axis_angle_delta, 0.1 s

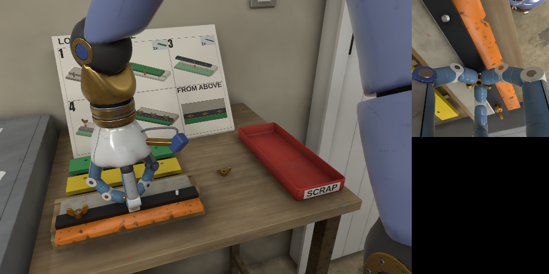R 456 56 57, 0 0 -100, -32 95 0, 8, tips 0 -13 131, 9 4 130, -12 7 132. Base. Camera 57 170 381, 74 -49 -46, -57 -82 -2

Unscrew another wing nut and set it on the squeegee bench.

position: -0.1 -0.7 0.9; rotation: 0.00 0.00 -1.00 3.0; gripper: 0.0; thumb: 0.0 0.5 -0.3; index: -0.9 -0.3 -0.6; middle: 1.2 -0.7 -0.9
base: 0.0 0.0 0.0
